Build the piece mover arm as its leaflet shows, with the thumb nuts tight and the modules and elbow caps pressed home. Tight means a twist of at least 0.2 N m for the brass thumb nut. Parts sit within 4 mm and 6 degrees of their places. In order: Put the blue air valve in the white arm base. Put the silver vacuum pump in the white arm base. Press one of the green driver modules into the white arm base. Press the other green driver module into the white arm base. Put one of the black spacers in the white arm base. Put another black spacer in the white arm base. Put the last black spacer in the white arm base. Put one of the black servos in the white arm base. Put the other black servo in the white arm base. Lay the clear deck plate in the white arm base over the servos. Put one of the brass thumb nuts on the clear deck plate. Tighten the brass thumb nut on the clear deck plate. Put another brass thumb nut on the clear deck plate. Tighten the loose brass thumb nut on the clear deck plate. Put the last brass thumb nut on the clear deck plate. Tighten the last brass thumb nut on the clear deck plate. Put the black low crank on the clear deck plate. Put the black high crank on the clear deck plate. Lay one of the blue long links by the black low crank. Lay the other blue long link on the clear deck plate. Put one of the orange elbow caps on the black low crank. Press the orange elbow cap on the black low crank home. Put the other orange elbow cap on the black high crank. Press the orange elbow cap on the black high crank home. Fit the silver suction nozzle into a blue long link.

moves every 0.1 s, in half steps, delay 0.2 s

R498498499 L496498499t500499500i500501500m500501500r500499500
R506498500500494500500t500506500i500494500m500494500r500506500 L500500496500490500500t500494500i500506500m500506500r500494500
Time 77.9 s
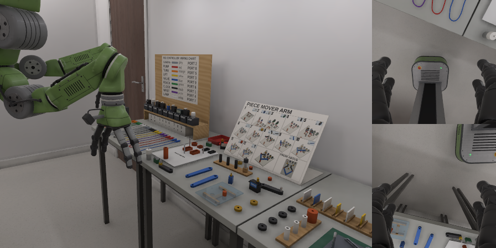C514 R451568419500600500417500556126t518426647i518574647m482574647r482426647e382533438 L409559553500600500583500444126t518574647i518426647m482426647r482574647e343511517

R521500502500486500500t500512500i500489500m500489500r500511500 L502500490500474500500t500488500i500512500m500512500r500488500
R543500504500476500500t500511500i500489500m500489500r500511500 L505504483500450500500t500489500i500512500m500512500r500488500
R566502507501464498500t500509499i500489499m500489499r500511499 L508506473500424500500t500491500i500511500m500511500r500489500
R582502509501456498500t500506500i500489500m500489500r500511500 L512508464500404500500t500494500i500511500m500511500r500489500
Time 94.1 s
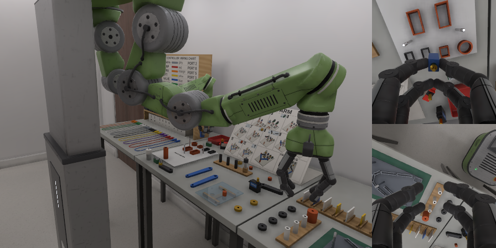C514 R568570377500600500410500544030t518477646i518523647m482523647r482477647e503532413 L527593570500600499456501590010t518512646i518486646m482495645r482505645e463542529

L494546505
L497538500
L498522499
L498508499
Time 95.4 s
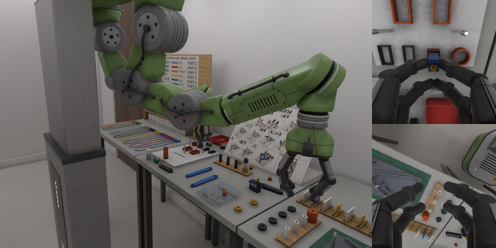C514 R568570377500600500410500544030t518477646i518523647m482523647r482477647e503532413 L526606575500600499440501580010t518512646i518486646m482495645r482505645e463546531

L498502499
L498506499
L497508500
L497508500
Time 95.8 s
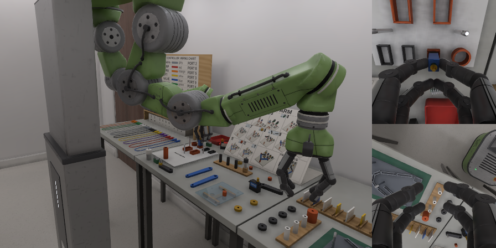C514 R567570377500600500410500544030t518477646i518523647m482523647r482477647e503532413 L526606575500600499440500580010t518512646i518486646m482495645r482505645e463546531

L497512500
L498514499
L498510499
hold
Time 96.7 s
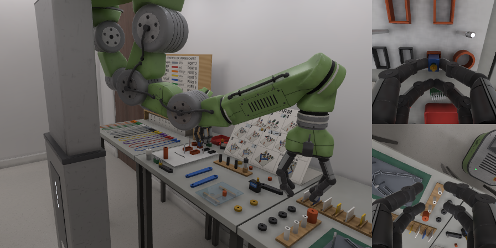C514 R567570377500600500410500544030t518477646i518523647m482523647r482477647e503532413 L526610575500600500440500580010t518512646i518486646m482495645r482505645e463546531

Lt500502500i500499500m500498500r500502500
Lt500502500i500498500m500498500r500502500
Lt500506500i500495500m500493500r500507500
Lt500506500i500493500m500489500r500511500
Lt500504500i500496500
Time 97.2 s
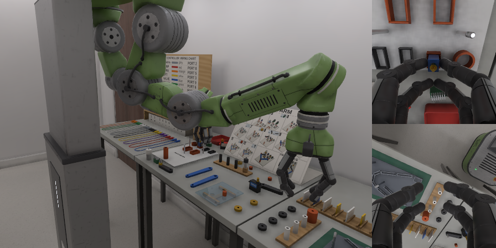C514 R568570377500600500410500544030t518477646i518523647m482523647r482477647e503532413 L526610575500600499440500580016t518515646i518483646m482492646r482508646e463547531

Lt500501500i500499500m500493501r500507501
Li500502500
hold
hold
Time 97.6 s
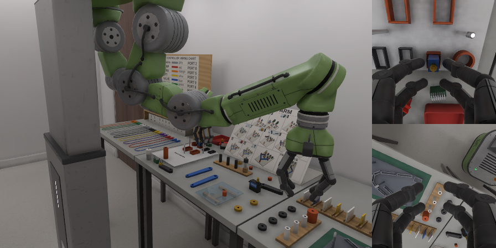C514 R567570377500600500410500544030t518477646i518523647m482523647r482477647e503532413 L526610575500600500440500580026t518520646i518478646m482482646r482518646e463547531

L497480498m500499500r500501500
L495460494t500502500i500498500m500497500r500503500
L485444476500504500500
L472442451500508500500
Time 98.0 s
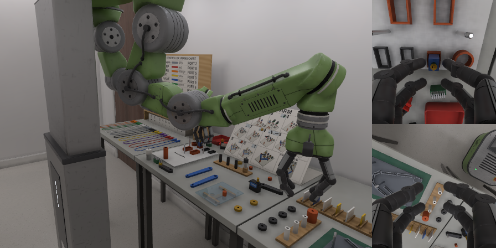C514 R568570377500600500410500544030t518477646i518523647m482523647r482477647e503532413 L526607575500600500440500580024t518520646i518480646m482480647r482520647e463546531

L457454420500512500500
L446470399499516502500
L440482390499518502500
L440486387499518502500
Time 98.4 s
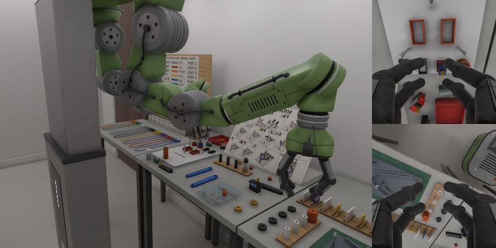C514 R567570377500600500410500544030t518477646i518523647m482523647r482477647e503532413 L520597563501600500445500583028t518522646i518478646m482478647r482522647e456548524

L440488387498518503500
L441486388498518503500
L440486387499518502500
L440486387499518502500
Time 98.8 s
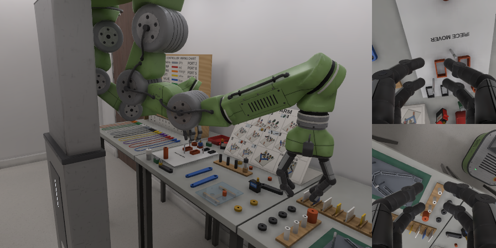C514 R567570377500600500410500544030t518477646i518523647m482523647r482477647e503532413 L508594540501600501456500590028t518522646i518478646m482478647r482522647e441552511

L442488394498518503500
L448488406498516503500
L458492426499512502500
L472494451497508500500
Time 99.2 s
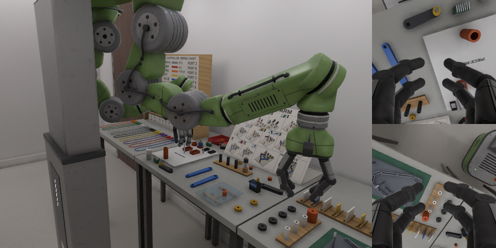C514 R567570377500600500410500544030t518477646i518523647m482523647r482477647e503532413 L497591518500600501467499595028t518522646i518478646m482478647r482522647e426552503

L485500474
hold
hold
hold
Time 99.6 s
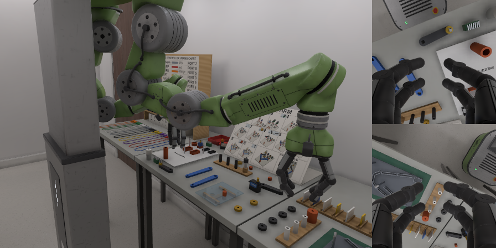C514 R567570377500600500410500544030t518477646i518523647m482523647r482477647e503532413 L492590509500600500472500596028t518522646i518478646m482478647r482522647e419551502

L497498500 B500501500
B497508500
B493521500
B489536500
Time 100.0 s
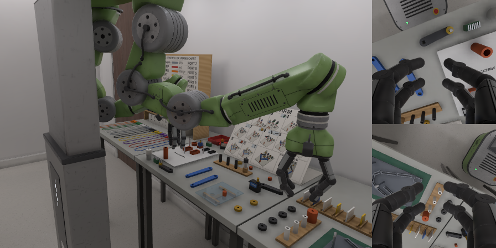C514 R567570377500600500410500544030t518477646i518523647m482523647r482477647e503532413 L492590509500600500472500596028t518522646i518478646m482478647r482522647e419551502

Le500486500 B486548500
B484556500
B483558500
B484554500
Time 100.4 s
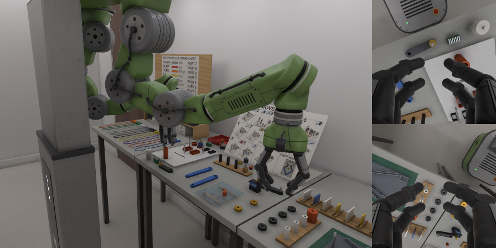C514 R554570387500600500410500544030t518477646i518523647m482523647r482477647e492532421 L479590518500600500472500596028t518522646i518478646m482478647r482522647e407551510

B486545500
L506500492502500501500 B490533500
B495518500
hold
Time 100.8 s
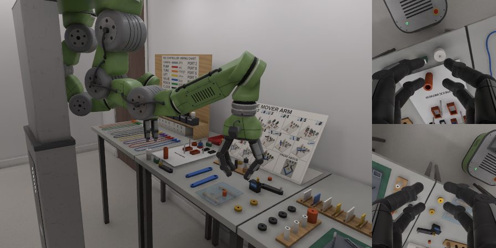C514 R535569401501600500410501544030t518477646i518523647m482523647r482477647e474532434 L460590533501600499472501596028t518522646i518478646m482478647r482522647e389550524

hold
hold
hold
hold
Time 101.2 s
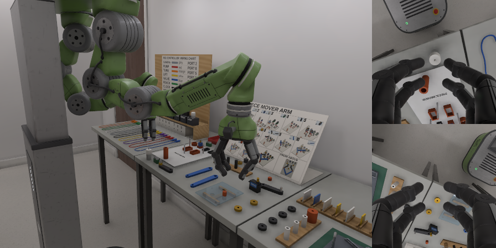C514 R534570402500600500410500544030t518477646i518523647m482523647r482477647e470532437 L459590533500600500472500596028t518522646i518478646m482478647r482522647e386550527

hold
hold
hold
hold
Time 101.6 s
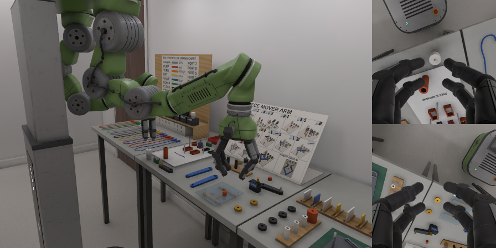C514 R534570402501600500410500544030t518477646i518523647m482523647r482477647e470532437 L458590534500600500472500596028t518522646i518478646m482478647r482522647e385550527

L499514502
L495528504
L495536504
L498532503
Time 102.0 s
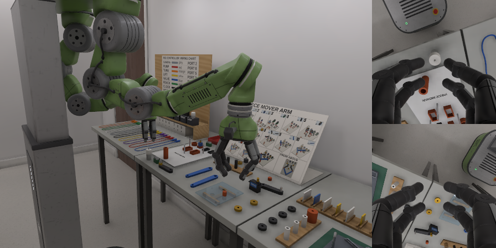C514 R534570402500600500410500544030t518477646i518523647m482523647r482477647e470532437 L459592534500600500472500596028t518522646i518478646m482478647r482522647e385551527

L498520503
L497508500
hold
hold
